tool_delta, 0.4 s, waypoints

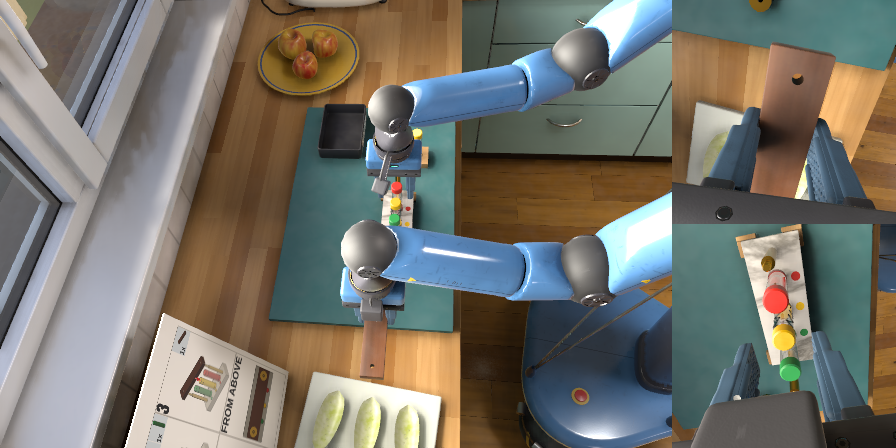R 13 912 633, 0 100 0, 99 0 -11, 44. L -32 903 377, 0 100 0, 99 0 -11, 37. Camera 1066, -9 85 52, 99 11 0

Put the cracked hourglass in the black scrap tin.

R497499551500500500492 L500500500500500500495
